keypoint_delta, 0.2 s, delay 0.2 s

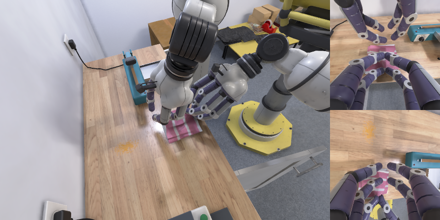R -59 512 389, -30 94 15, -35 -26 90, 14, tips 29 -20 234, 29 20 235, -29 20 234, -29 -20 235. L 67 550 412, -74 64 -19, -23 3 97, 0, tips 29 8 235, 29 -11 236, -29 -13 235, -29 13 236. Camera 1469, -7 79 60, 100 8 0

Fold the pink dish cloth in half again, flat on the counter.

R500501500498498504501500496t500500500i500500500m500500500r500500500 L499495502498501503501500495t500486494i500521491m500519492r500479491
